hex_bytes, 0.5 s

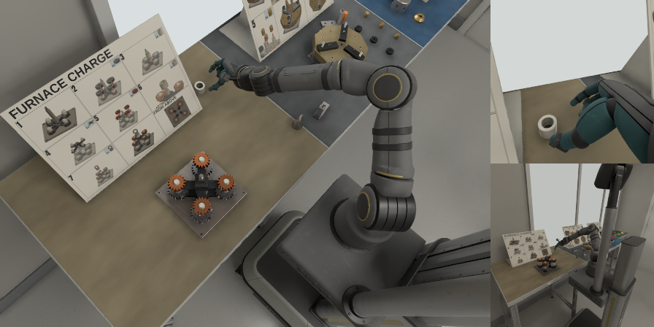R -14 856 653, -65 76 -3, -5 0 100, 36, tips 13 6 104, 13 73 105, 5 37 62. Base. Camera 912, 9 91 40, 99 -10 0

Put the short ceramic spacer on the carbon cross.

808801A1E8027E4802A2380182D8008007BD800800800800800800800
